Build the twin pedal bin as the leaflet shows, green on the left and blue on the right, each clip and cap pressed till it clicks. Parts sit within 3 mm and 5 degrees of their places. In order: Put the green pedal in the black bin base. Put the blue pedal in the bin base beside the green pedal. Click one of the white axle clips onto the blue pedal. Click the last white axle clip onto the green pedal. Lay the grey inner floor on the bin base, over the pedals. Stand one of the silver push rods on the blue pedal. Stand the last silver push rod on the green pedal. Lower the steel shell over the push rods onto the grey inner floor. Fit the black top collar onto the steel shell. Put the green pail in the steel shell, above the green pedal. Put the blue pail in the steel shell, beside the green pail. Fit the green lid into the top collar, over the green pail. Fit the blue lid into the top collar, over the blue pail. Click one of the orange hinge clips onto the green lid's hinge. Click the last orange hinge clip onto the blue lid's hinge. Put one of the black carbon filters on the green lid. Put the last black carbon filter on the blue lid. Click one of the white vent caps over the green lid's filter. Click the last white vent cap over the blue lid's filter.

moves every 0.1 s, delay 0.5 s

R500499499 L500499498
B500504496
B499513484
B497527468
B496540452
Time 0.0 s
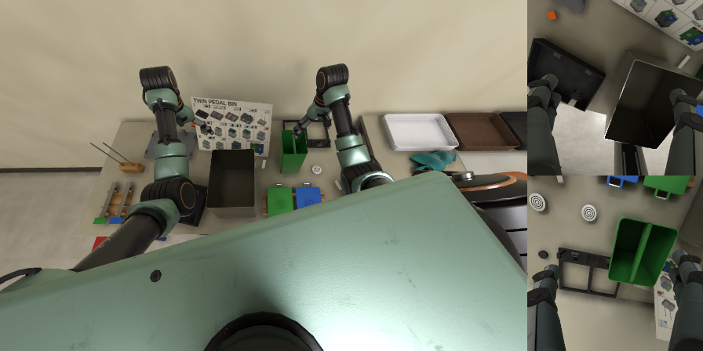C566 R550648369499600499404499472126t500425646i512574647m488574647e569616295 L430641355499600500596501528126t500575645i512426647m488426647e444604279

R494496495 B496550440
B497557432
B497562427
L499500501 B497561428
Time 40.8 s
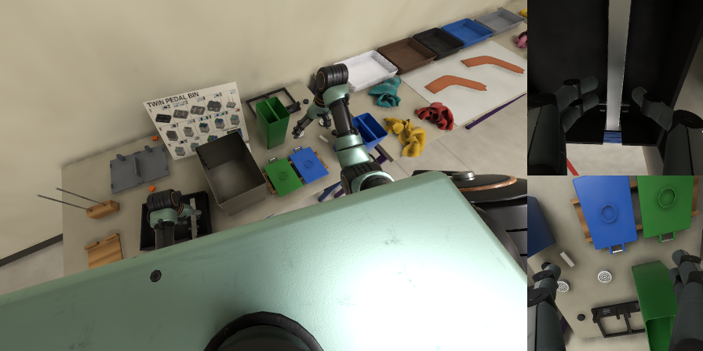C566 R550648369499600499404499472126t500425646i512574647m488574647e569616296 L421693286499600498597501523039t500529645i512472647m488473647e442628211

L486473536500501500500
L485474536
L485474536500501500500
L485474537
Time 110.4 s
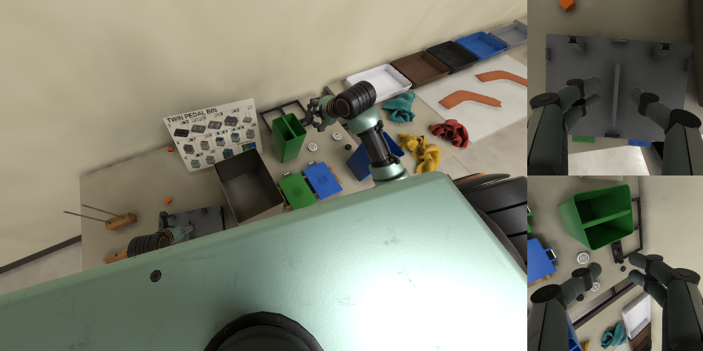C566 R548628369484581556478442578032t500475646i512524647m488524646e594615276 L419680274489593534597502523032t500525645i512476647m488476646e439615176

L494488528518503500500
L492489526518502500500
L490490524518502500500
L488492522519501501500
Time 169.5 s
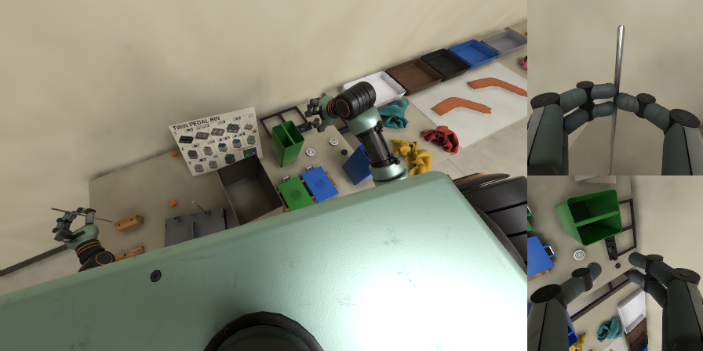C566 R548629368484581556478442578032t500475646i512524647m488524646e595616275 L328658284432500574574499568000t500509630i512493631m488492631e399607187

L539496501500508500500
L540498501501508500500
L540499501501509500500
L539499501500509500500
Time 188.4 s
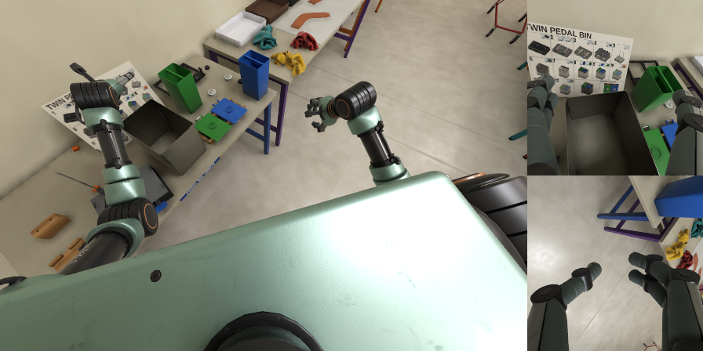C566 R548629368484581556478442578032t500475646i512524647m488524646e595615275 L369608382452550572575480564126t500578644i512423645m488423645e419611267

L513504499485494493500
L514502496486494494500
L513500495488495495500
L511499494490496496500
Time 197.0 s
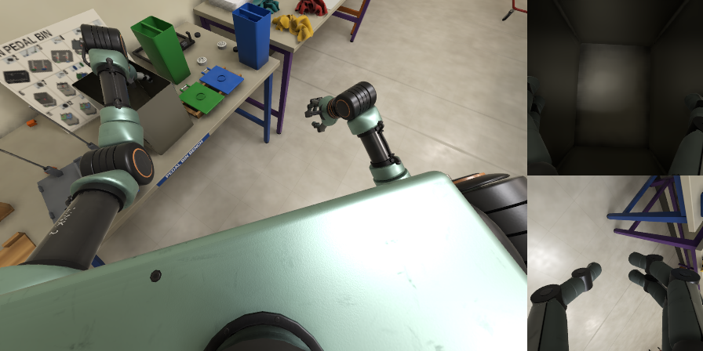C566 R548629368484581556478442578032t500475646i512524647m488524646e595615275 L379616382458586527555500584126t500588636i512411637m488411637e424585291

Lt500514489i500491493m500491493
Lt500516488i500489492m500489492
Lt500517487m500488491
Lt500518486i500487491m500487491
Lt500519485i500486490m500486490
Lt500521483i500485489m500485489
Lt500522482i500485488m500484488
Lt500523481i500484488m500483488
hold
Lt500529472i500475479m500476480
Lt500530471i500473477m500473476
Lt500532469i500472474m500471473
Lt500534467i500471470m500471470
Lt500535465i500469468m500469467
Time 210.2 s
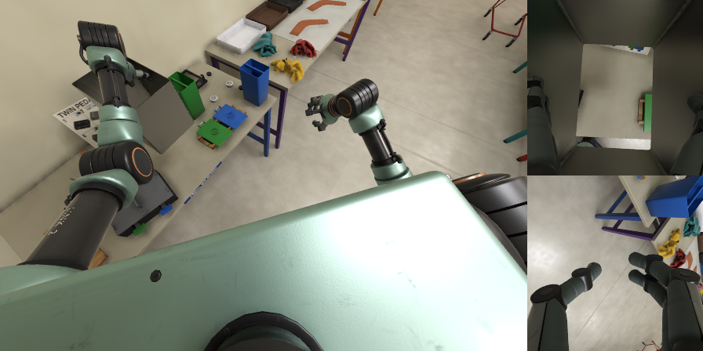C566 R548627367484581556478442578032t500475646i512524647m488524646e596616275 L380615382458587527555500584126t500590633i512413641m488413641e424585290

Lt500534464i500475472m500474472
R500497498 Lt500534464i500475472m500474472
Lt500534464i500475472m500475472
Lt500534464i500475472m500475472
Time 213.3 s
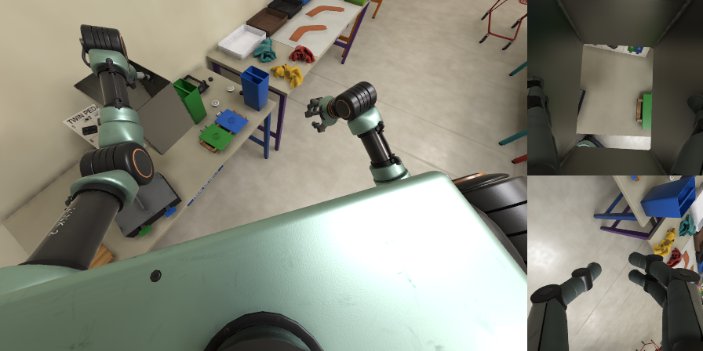C566 R548629367484581556478442578032t500475646i512524647m488524646e596615274 L379617382458587527555500584126t500590633i512413641m488413641e424585290

Lt500535461i500477474m500477474
Lt500535460i500476474m500476474
Lt500534461i500475474m500476474
Lt500533462i500474473m500475473
Lt500533464i500474473m500474473
Lt500532464i500473473m500473473
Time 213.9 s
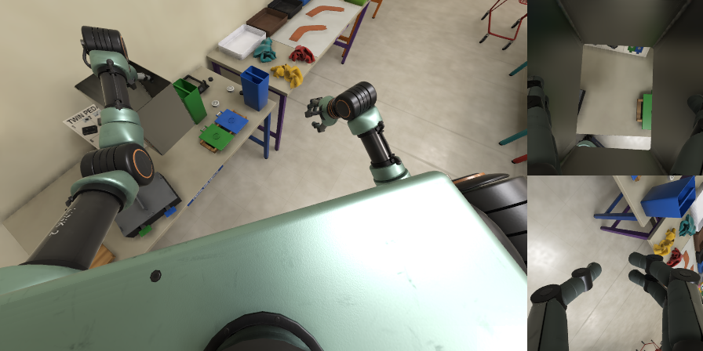C566 R548629367484581556478442578032t500475646i512524647m488524646e596615274 L379617382458587527555500584126t500590633i512413642m488414642e424585290

Lt500532464i500473473m500473473
Lt500532464i500473473m500473473
Lt500532464i500473473m500473473
Lt500532464i500473473m500473473
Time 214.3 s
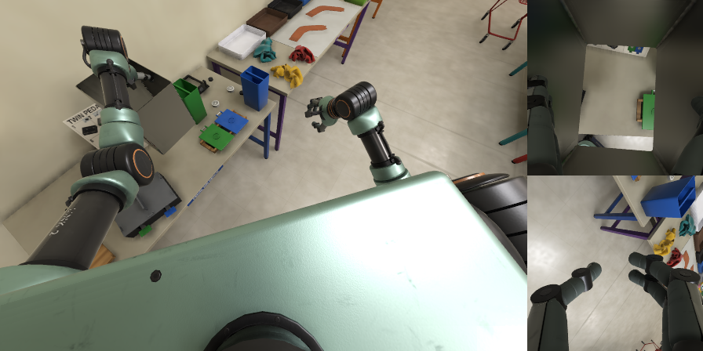C566 R548629367484581556478442578032t500475646i512524647m488524646e596615274 L379617382458587527555500584126t500593631i512416643m488417643e424585290

Lt500532464i500473473m500473473
Lt500532464i500473473m500473473
Lt500532464i500473473m500473473
Lt500532464i500473473m500473473
Lt500532464i500473473m500473473
Lt500532464i500473473m500473473
Lt500532464i500473473m500473473
Lt500532464i500473473m500473473
Lt500532464i500473473m500473473
Lt500532464i500473473m500473473
Lt500532464i500473473m500473473
Lt500532464i500473473m500473473
Lt500532464i500473473m500473473
Lt500532464i500473473m500473473
Lt500532464i500473473m500473473
Lt500532464i500473473m500473473
Lt500532464i500473473m500473473
Lt500532464i500473473m500473473
Lt500532464i500473473m500473473
Lt500532464i500473473m500473473
Lt500532464i500473473m500473473
Lt500532464i500473473m500473473
Lt500532464i500473473m500473473
Lt500532464i500473473m500473473
Lt500532464i500473473m500473473
Lt500532464i500473473m500473473
Lt500532464i500473473m500473473
Lt500532464i500473473m500473473
Lt500532464i500473473m500473473
Lt500532464i500473473m500473473
Lt500532464i500473473m500473473
Lt500532464i500473473m500473473
Lt500532464i500473473m500473473
Lt500532464i500473473m500473473
Lt500532464i500473473m500473473
Lt500532464i500473473m500473473
Lt500532464i500473473m500473473
Lt500532464i500473473m500473473
Lt500532464i500473473m500473473
Lt500532464i500473473m500473473
Lt500532464i500473473m500473473
Lt500532464i500473473m500473473
Lt500532464i500473473m500473473
Lt500532464i500473473m500473473
Lt500532464i500473473m500473473
Lt500532464i500473473m500473473
Lt500532464i500473473m500473473
Lt500532464i500473473m500473473
Lt500532464i500473473m500473473
Lt500532464i500473473m500473473
Lt500532464i500473473m500473473
Lt500532464i500473473m500473473
Lt500532464i500473473m500473473
Lt500532464i500473473m500473473
Lt500532464i500473473m500473473
Lt500532464i500473473m500473473
Lt500532464i500473473m500473473
Lt500532464i500473473m500473473
Lt500532464i500473473m500473473
Lt500532464i500473473m500473473
Lt500532464i500473473m500473473
Lt500532464i500473473m500473473
Lt500532464i500473473m500473473
Lt500532464i500473473m500473473
Lt500532464i500473473m500473473
Lt500532464i500473473m500473473
L500495496500502500500t500532464i500473473m500473473
L499493493500504501500t500532464i500473473m500473473
L498491489500508501500t500532464i500473473m500473473
L496490486500511502500t500532464i500473473m500473473
L493491482499513502500t500532464i500473473m500473473
L492493480499514501500t500532464i500473473m500473473
L492495480499515500500t500532464i500473473m500473473
L492495480500515500500t500532464i500473473m500473473
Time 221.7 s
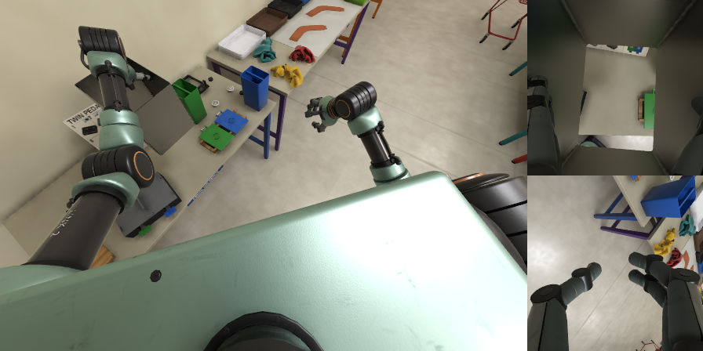C566 R548629367484582556478442578032t500475646i512524647m488524646e595615274 L379616381458586528558501581126t500593631i512416643m488417643e424586289

L491495480500515500500t500532464i500473473m500473473
L491495480500514500500t500532464i500473473m500473473
L491495480500514500500t500532464i500473473m500473473
L491496480500515500500t500532464i500473473m500473473
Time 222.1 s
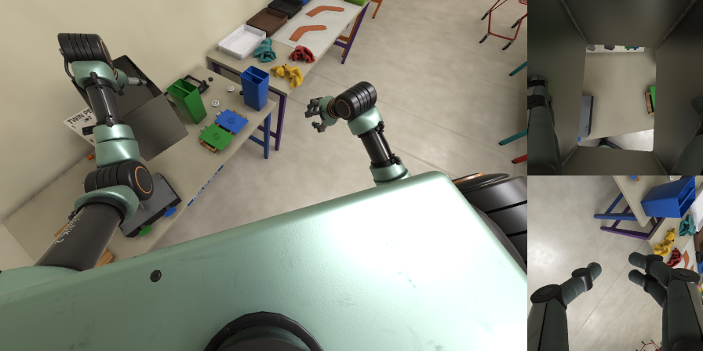C566 R548629367484581556478442578032t500475646i512524647m488524646e596615274 L376614374464586536575504566126t500593631i512417643m488417644e419595282

L491496480500515500500t500532464i500473473m500473473
L491495479500515500500t500532464i500473473m500473473
L491495479501514500500t500532464i500473473m500473473
L491495477501515499500t500532464i500473473m500473473
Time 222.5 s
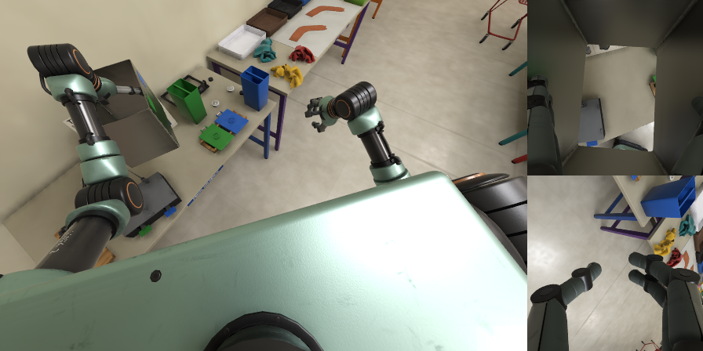C566 R548629367484581556478442578032t500475646i512524647m488524646e596615274 L373614367471586542586504550126t500593631i512417643m488417644e414599276

L492496477500515499500t500532464i500473473m500473473
L492496478500515500500t500532464i500473473m500473473
L492497478500515500500t500532464i500473473m500473473
L492498478500514500500t500532464i500473473m500473473
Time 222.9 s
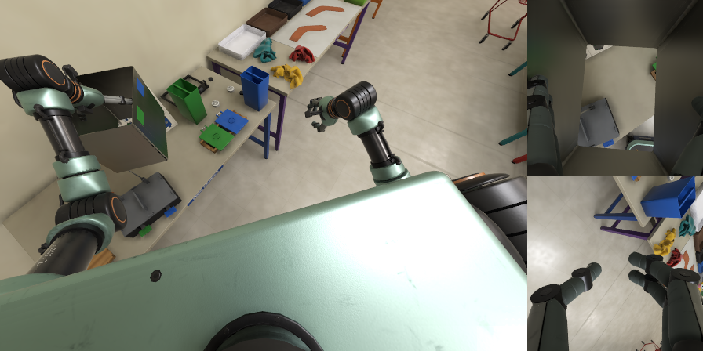C566 R548629368484581556478442578032t500475646i512524647m488524646e596615274 L369613360481586548595505529126t500593631i512417643m488417644e404602267

L490497478500514500500t500532464i500473473m500473473
L489496478500515500500t500532464i500473473m500473473
L489496478500515500500t500532464i500473473m500473473
L491497478500515499500t500532464i500473473m500473473
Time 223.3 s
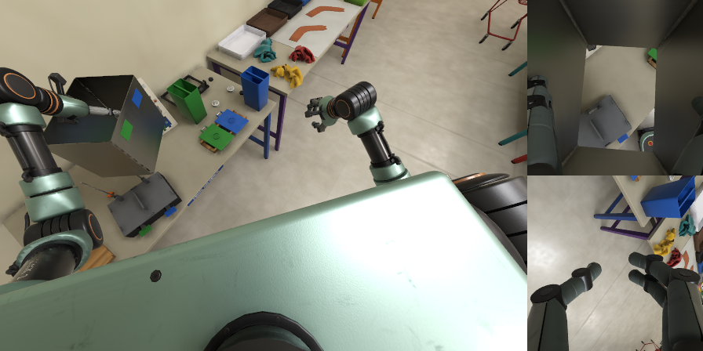C566 R548628368484581556478442578032t500475646i512524647m488524646e596615275 L366613352492586551600505507126t500593631i512417643m488417644e394602257

L491496477500515499500t500532464i500473473m500473473
L491496477500515500500t500532464i500473473m500473473
L491497476500515500500t500532464i500473473m500473473
L491496477500514500500t500532464i500473473m500473473
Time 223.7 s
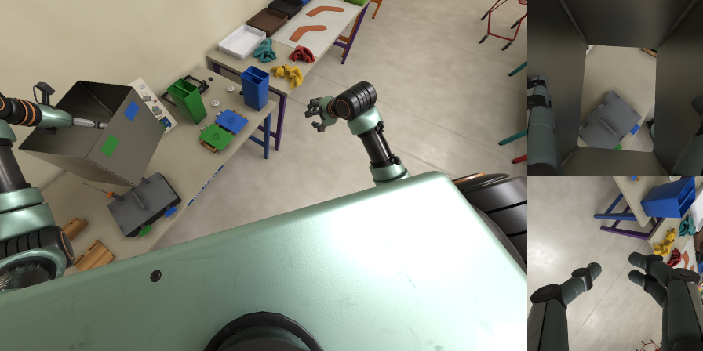C566 R548628368484581556478442578032t500475646i512524647m488524646e596615275 L362613344503586551599505485126t500593631i512417643m488417644e385599247

L490497476499514500500t500532464i500473473m500473473
L490497475499514500500t500532464i500473473m500473473
L489497473500515500500t500532464i500473473m500473473
L488497470500515500500t500532464i500473473m500473473
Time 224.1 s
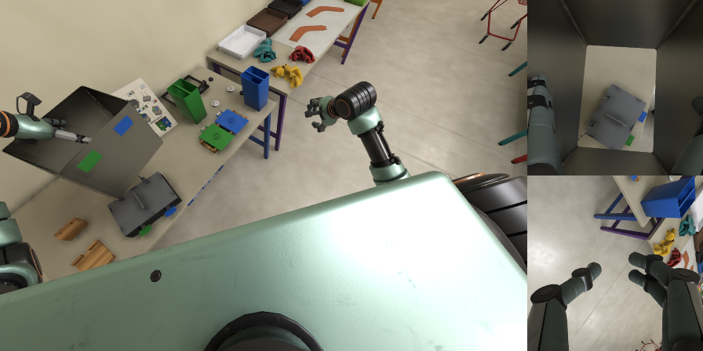C566 R548628368484581556478442578032t500475646i512524647m488524646e596615275 L357613334517586549592505460126t500593631i512417643m488417644e377593237

L489497470499512500500t500532464i500473473m500473473
L490498471499509500500t500532464i500473473m500473473
L493497478500506500500t500532464i500473473m500473473
L495497485500504500500t500532464i500473473m500473473
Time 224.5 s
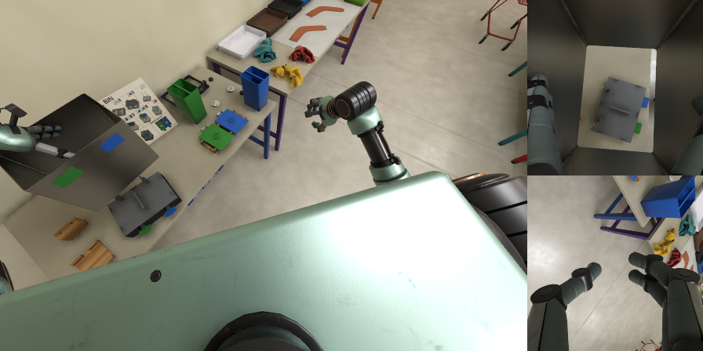C566 R548628368484581556478442578032t500475646i512524647m488524646e596615275 L353614324527586544581505441126t500593631i512417643m488417644e372587231

L498497492t500532464i500473473m500473473
L501497496t500532464i500473473m500473473
Lt500532464i500473473m500473473
Lt500532464i500473473m500473473
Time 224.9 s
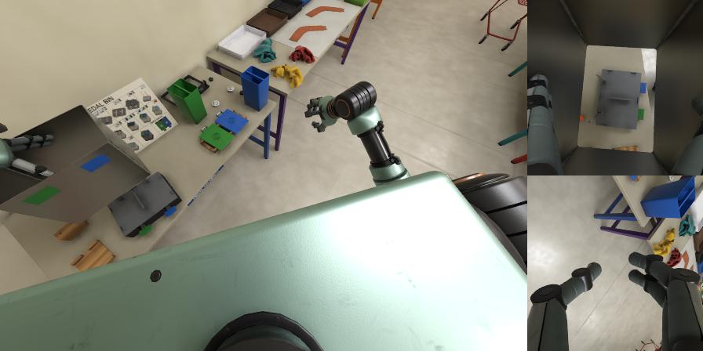C566 R548628368484581556478442578032t500475646i512524647m488524646e596615275 L349614314533586539572505430126t500593630i512417643m488417644e370583226

Lt500532464i500473473m500473473
Lt500532464i500473473m500473473
Lt500532464i500473473m500473473
R503503499e499504501 L502499498t500532464i500473473m500473473e501504504
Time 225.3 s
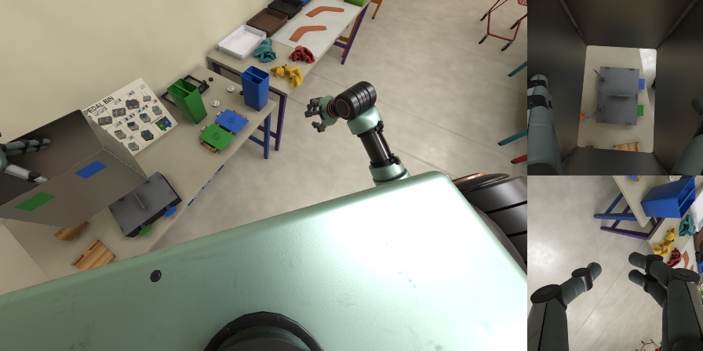C566 R548628368484581556478442578032t500475646i512524647m488524646e596615275 L347615312534586539570505429126t500593631i512417643m488417644e369581223

R503508499e499509501 L502504498t500532464i500473473m500473473e501509504
R502514499e498515501 L502510498t500532464i500473473m500473473e500515503
R502518499e498520501 L502515498t500532464i500473473m500473473e500520503
R502522499e498523500 L502519498t500532464i500473473m500473473e501523503
R502526499e497525498 L502524498t500532464i500473473m500473473e501525503
R502526499e497524498 L502522498t500532464i500473473m500473473e501524503
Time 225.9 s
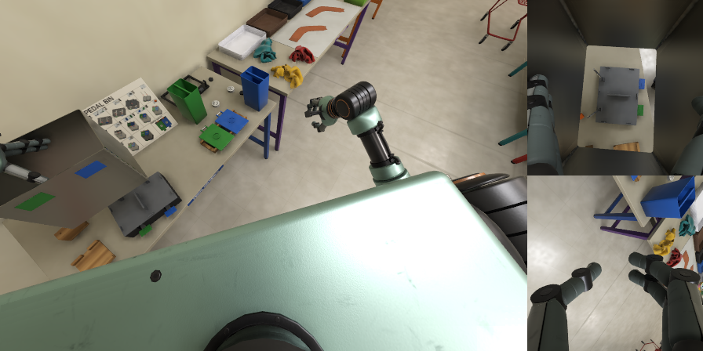C566 R548629368484581556478442578032t500475646i512524647m488524646e596616275 L347615312534586539570505429126t500593631i512417643m488417644e369582223

R502523499e498523500 L502519498t500532464i500473473m500473473e501523503
R503521498e498523501 L502517498t500532464i500473473m500473473e500522503
R502520498e498522501 L502517498t500532464i500473473m500473473e500522503
R502521499e498522501 L502518498t500532464i500473473m500473473e501522503
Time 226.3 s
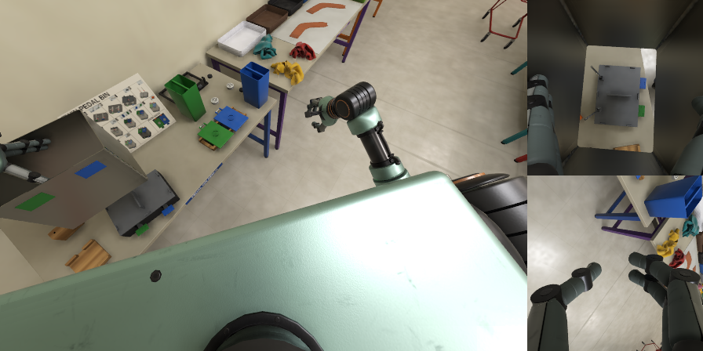C566 R548629368484581556478442578032t500475646i512524647m488524646e596615275 L347615312534586539570505429126t500593631i512417643m488417644e369582223

R502520499e498522501 L502517498t500532464i500473473m500473473e500522503
R502521499e498522501 L502518498t500532464i500473473m500473473e500522503
R502520499e499522501 L502517498t500532464i500473473m500473473e500522503
R502520499e498522501 L502517498t500532464i500473473m500473473e500522503
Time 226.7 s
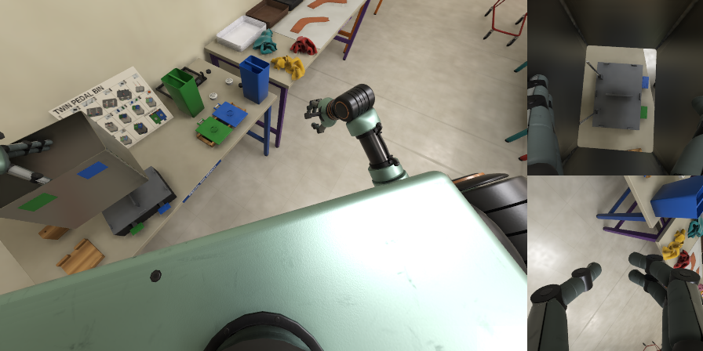C566 R548630368484581556478442578032t500475646i512524647m488524646e595617274 L347616312534586539570505429126t500593631i512417643m488417644e369583223

R502521499e498523501 L502517498t500532464i500473473m500473473e500522503
R502521499e498522501 L502517498t500532464i500473473m500473473e500522503
R502521499e499523501 L502518498t500532464i500473473m500473473e500523503
R502521499e499522501 L502518498t500532464i500473473m500473473e500523503
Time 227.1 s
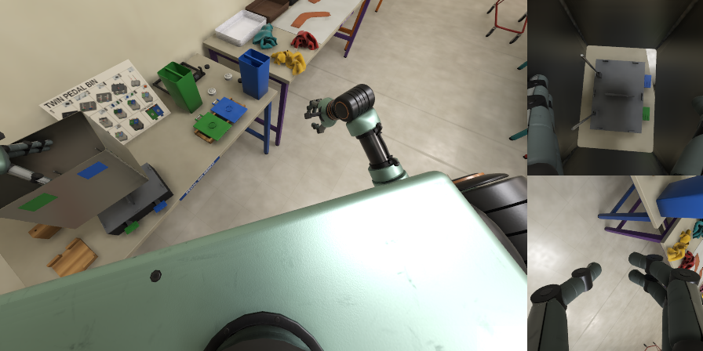C566 R548630368484581556478442578032t500475646i512524647m488524646e595616274 L347616312534586539570505429126t500593631i512417643m488417644e369582223

R502522499e498523501 L502519498t500532464i500473473m500473473e500523503
R502521499e498522501 L502517498t500532464i500473473m500473473e500522503
R502522499e498523500 L502518498t500532464i500473473m500473473e500523503
R502520499e499522501 L502517498t500532464i500473473m500473473e500522503
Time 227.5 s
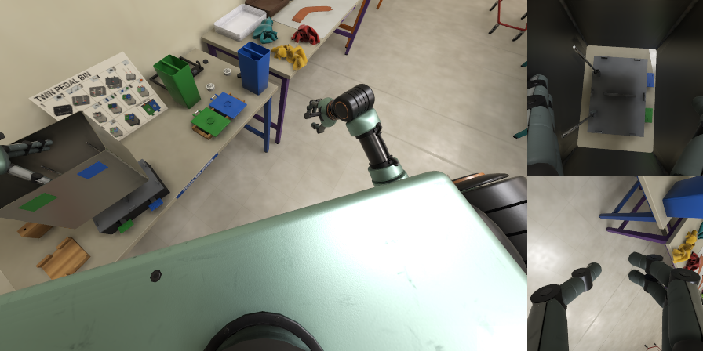C566 R548630368484581556478442578032t500475646i512524647m488524646e595616274 L347616312534586539570505429126t500593631i512417643m488417644e369582223

R502518499e499521502 L502515498t500532464i500473473m500473473e500521503
R502514499e500520504 L502511498t500532464i500473473m500473473e499520503
R502509499e500514503 L501505499t500532464i500473473m500473473e499514503
R502504499e499507502 L501501499t500532464i500473473m500473473
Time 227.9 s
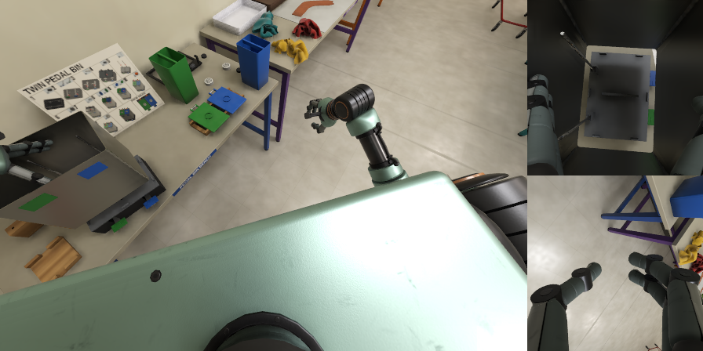C566 R548630368484581556478442578032t500475646i512524647m488524646e595616274 L347616312534586539570505429126t500593631i512417643m488417644e369582223

Lt500532464i500473473m500473473
R502500498 L502497498t500532464i500473473m500473473
Lt500532464i500473473m500473473
Lt500532464i500473473m500473473
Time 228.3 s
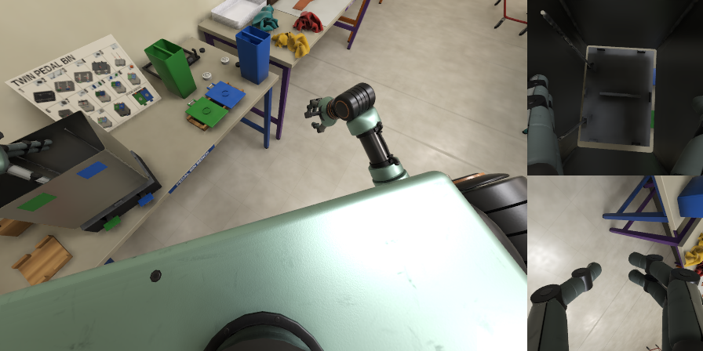C566 R548629368484581556478442578032t500475646i512524647m488524646e596616275 L347615312534586539570505429126t500593631i512417643m488417644e369582223

Lt500532464i500473473m500473473
Lt500532464i500473473m500473473
L502496498t500532464i500473473m500473473
L502497498t500532464i500473473m500473473
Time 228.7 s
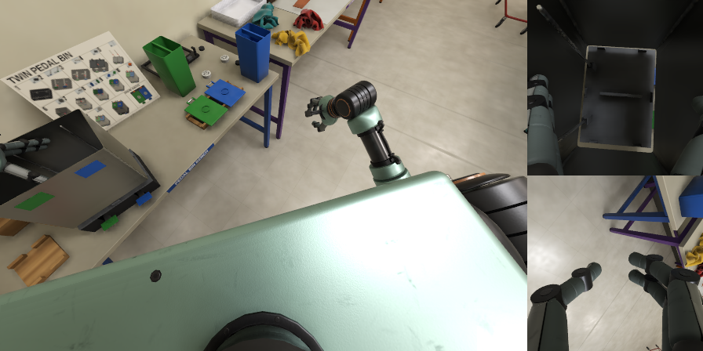C566 R548628368484581556478442578032t500475646i512524647m488524646e596615275 L347614312534586539570505429126t500593631i512417643m488417644e369581223

L501498498t500532464i500473473m500473473
L501499498501500499500t500532464i500473473m500473473
L501499498t500532464i500473473m500473473
L501499498501501499500t500532464i500473473m500473473
L501498498t500532464i500473473m500473473
Lt500532464i500473473m500473473
Lt500532464i500473473m500473473
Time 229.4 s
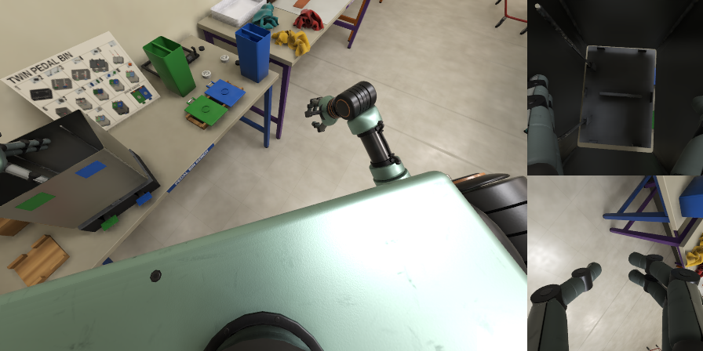C566 R548628368484581556478442578032t500475646i512524647m488524646e596615275 L347615312534586539570505429126t500593631i512417643m488417644e369582223

Lt500532464i500473473m500473473
Lt500532464i500473473m500473473
Lt500532464i500473473m500473473
Lt500532464i500473473m500473473
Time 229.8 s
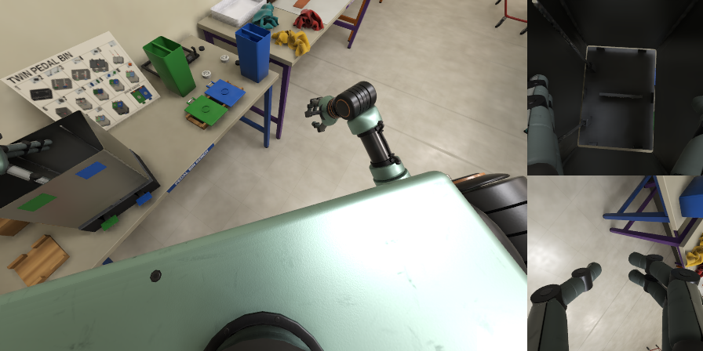C566 R548628368484581556478442578032t500475646i512524647m488524646e596615275 L347616312535585540569505428126t500593631i512417643m488417644e369582223

Lt500532464i500473473m500473473
Lt500532464i500473473m500473473
Lt500532464i500473473m500473473
Lt500532464i500473473m500473473
Lt500532464i500473473m500473473
Lt500532464i500473473m500473473
Lt500532464i500473473m500473473
Lt500532464i500473473m500473473
Lt500532464i500473473m500473473
Lt500532464i500473473m500473473
Lt500532464i500473473m500473473
Lt500532464i500473473m500473473
Lt500532464i500473473m500473473
Lt500532464i500473473m500473473
Lt500532464i500473473m500473473
Lt500532464i500473473m500473473
Lt500532464i500473473m500473473
Lt500532464i500473473m500473473
Lt500532464i500473473m500473473
Lt500532464i500473473m500473473
L502497498t500532464i500473473m500473473
R502500499 Lt500532464i500473473m500473473
R502501499 L502498498t500532464i500473473m500473473
R502502499e498504501 L501499498t500532464i500473473m500473473e500504503
R502503499e498506501 L501500498t500532464i500473473m500473473e500505503
R501504499e498506501 L502500499t500532464i500473473m500473473e500505503
R502503499e498505501 L502500499t500532464i500473473m500473473e500504502
R502504499e499505501 L502500498t500532464i500473473m500473473e500505502
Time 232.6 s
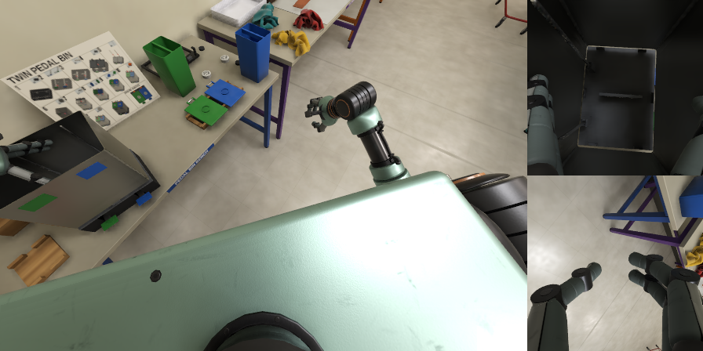C566 R548629368484581556478442578032t500475646i512524647m488524646e596615275 L347616312535585540569505428126t500593631i512417643m488417644e369582223

R502504499e499506501 L501501498t500532464i500473473m500473473e500505502
R502503499e498505501 L501500498t500532464i500473473m500473473e500505502
R502503499e498505501 L501501498t500532464i500473473m500473473e500505502
R501503499e498504501 L501501498t500532464i500473473m500473473
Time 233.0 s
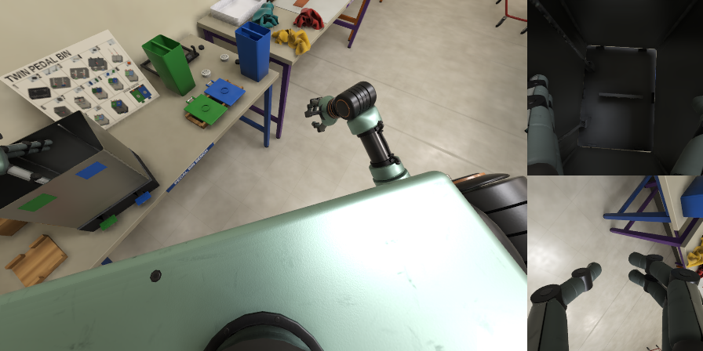C566 R548629368484581556478442578032t500475646i512524647m488524646e596615275 L347616312535585540569505428126t500593631i512417643m488417644e369582223

Re498504501 L501501498t500532464i500473473m500473473
R500501499 L500502498t500532464i500473473m500473473
Lt500532464i500473473m500473473
Lt500532464i500473473m500473473
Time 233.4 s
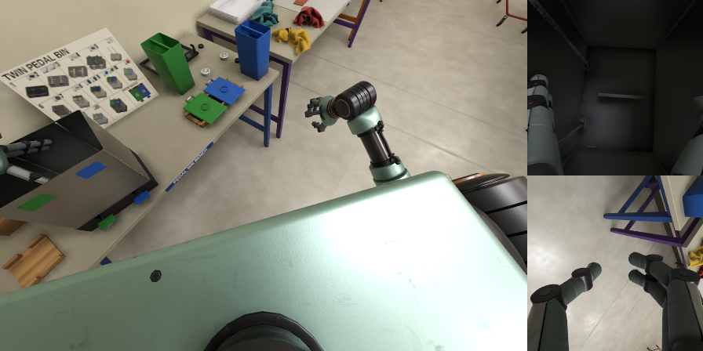C566 R548628368484581556478442578032t500475646i512524647m488524646e595615275 L347615312535585540570505428126t500593631i512417643m488417644e368582223

Lt500532464i500473473m500473473
Lt500532464i500473473m500473473
Lt500532464i500473473m500473473
Lt500532464i500473473m500473473
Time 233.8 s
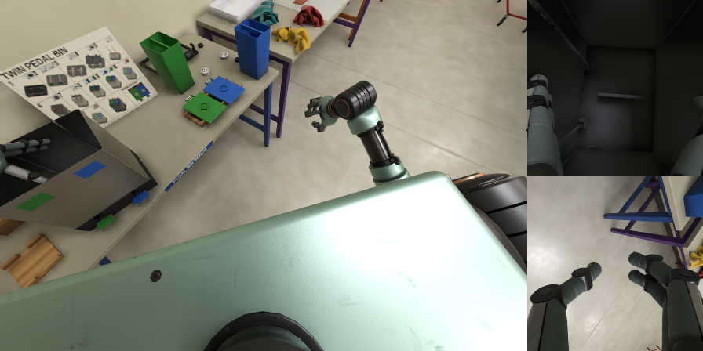C566 R548629368484581556478442578032t500475646i512524647m488524646e595615275 L346615312535585540570505428126t500593631i512417643m488417644e368582223

Lt500532464i500473473m500473473
Lt500510495i500511499m500511499
Lt500497506i500520502m500520502
Lt500494507i500520503m500520503
Lt500487510i500507502m500507502
L502499498t500485510i500507501m500507501
Lt500486509
Lt500485505
Lt500485502
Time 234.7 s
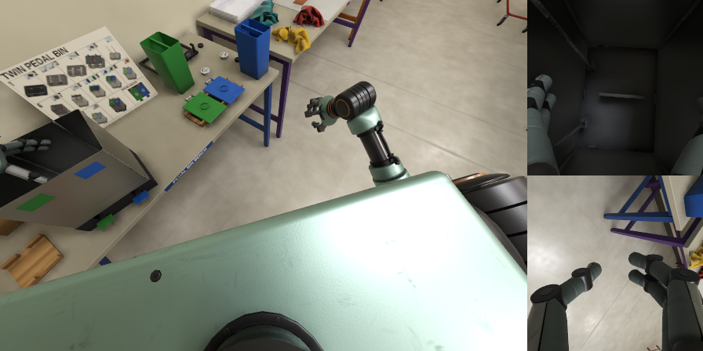C566 R548629368484581556478442578032t500475646i512524647m488524646e595615275 L346615312535585540570505429126t500597630i512426644m488426644e368582223

Lt500487500
R501497499 L501497499t500493501i500502501m500502501
R501492499e499494501 L501492499t500492503i500510502m500510502e500494502
R501486499e499487500 L501485499t500498500i500501500m500501500e500487501
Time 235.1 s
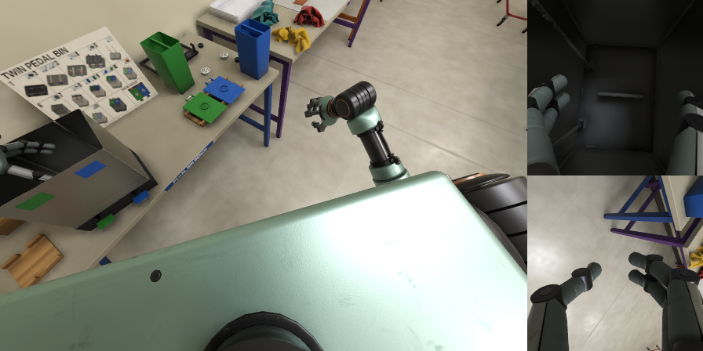C566 R548628368484581556478442578032t500475646i512524647m488524646e595615276 L347615312535585540569505428124t500580643i512439646m488439646e368582224

R501480500e499480500 L501479499t500496500i500503500m500503500e500481501
R501476499e499478502 L501475499t500502498i500495499m500495499e500479502
R501472499e500477503 L501472499t500500499e500477502
R501472499e500477503 L501472499e500477502
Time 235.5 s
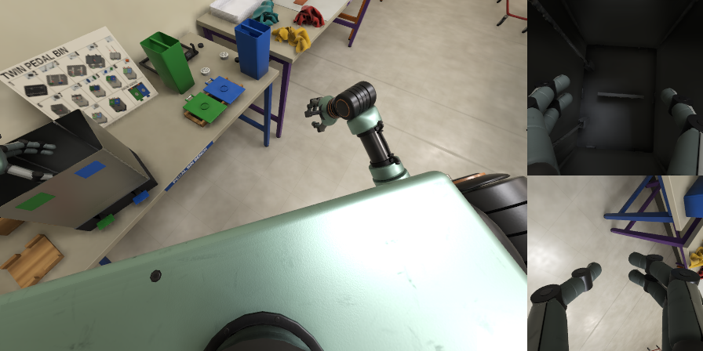C566 R548628368484581556478442578032t500475646i512524647m488524646e595615276 L347615312535585540569505428105t500563646i512441647m488441647e368581224

R501476500e500478502 L501476499i500499500m500499500e500479501
R501480500e499480500 L501479499e501480501
R501479499e499479500 L501479499e501480501
R501478499e499479500 L502478499e501479501
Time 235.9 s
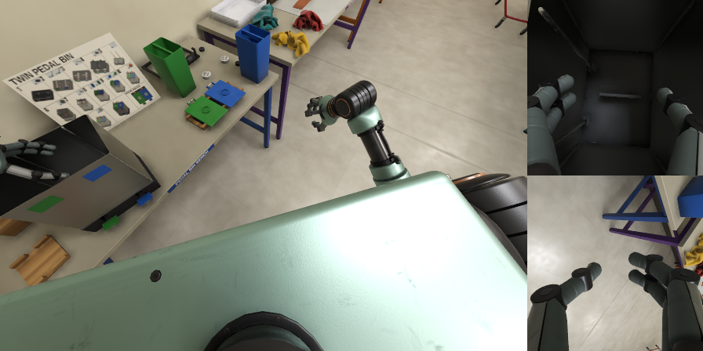C566 R548627368484581556478442578032t500475646i512524647m488524646e595614276 L347614312535585540569505428100t500560646i512443647m488443647e368580224

R501477499e499478500 L502477499e500479501
R501477499e499478500 L501476499e500479501
R501478499e499479500 L501477499e500479502
R501477499e499478500 L501477499e500479502
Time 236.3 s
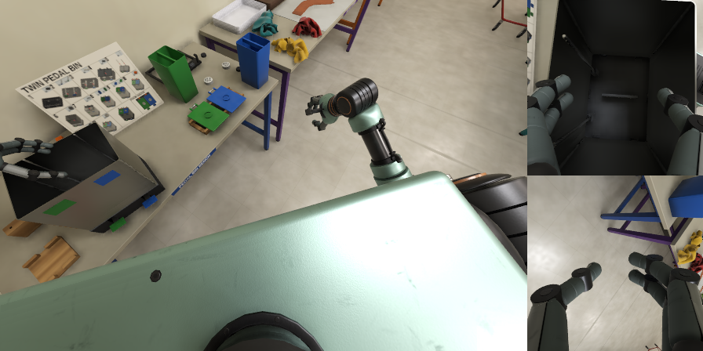C566 R548627368484581556478442578032t500475646i512524647m488524646e595614276 L346614312535585540569505428102t500560646i512441647m488441647e368580224

R501478499e499479500 L501478499e501479501
R501477499e499478501 L501476499e500478501
R501477499e499478501 L501476499e500478501
R501479499e498479499 L501478498e501479501
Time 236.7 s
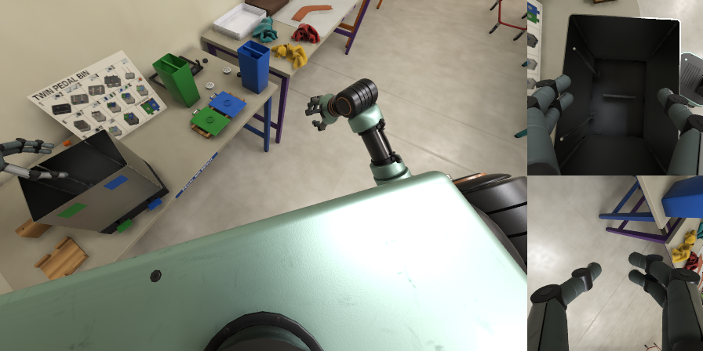C566 R548627368484581556478442578032t500475646i512524647m488524646e595615276 L347614312535585540569505428102t500560646i512441647m488441647e368581224

R502484499e497481497 L501484499e501482501
R501491499e498488498 L501490499e501489501
R501497499
hold
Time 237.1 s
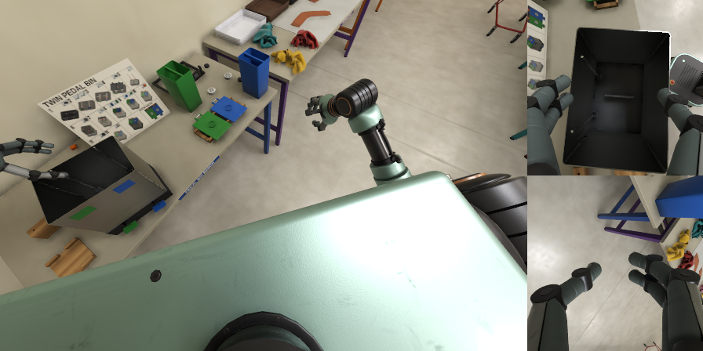C566 R548627368484581556478442578032t500475646i512524647m488524646e595614276 L347614312535585540569505428102t500560646i512441647m488441647e368580224

L501498499
hold
hold
B501499501
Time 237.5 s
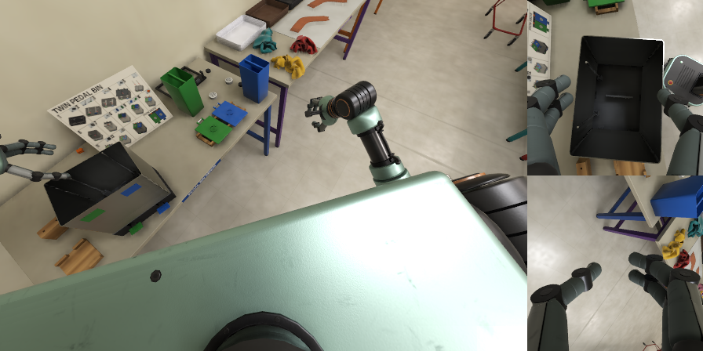C566 R548629368484581556478442578032t500475646i512524647m488524646e595615275 L347616312535585540569505428102t500560646i512441647m488441647e368582224

B504496506
B509492514
B515487523
B521482531
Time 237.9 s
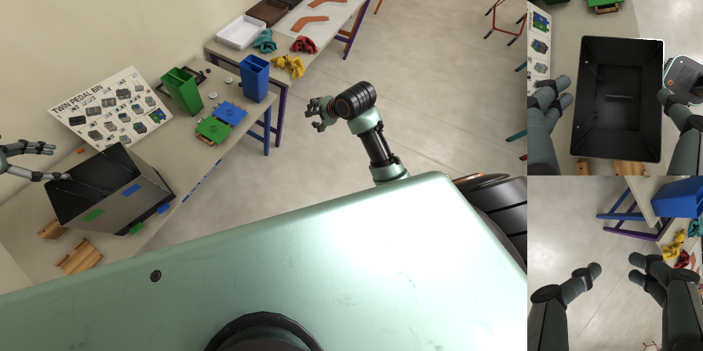C566 R548628368484581556478442578032t500475646i512524647m488524646e595615275 L347615312535585540569505428102t500560646i512441647m488441647e368582223

B526478538
B531474545
B536471552
B541467559
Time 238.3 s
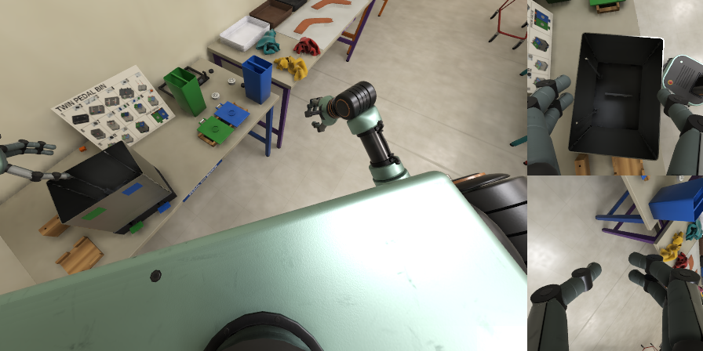C566 R548628369484581556478442578032t500475646i512524647m488524646e595616277 L347615312535585540569505428102t500560646i512441647m488441647e369582225

B544465564
B547462570
B552459576
B554458578
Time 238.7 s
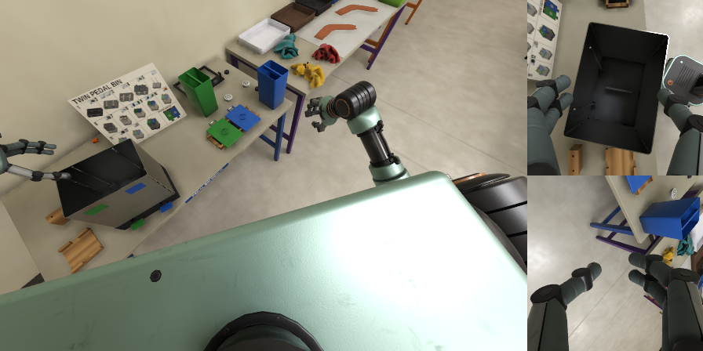C566 R548628369484581556478442578032t500475646i512524647m488524646e595615272 L347615312535585540569505428102t500560646i512441647m488441647e367582225

B557456581
B559454585
B559454585
B560454586
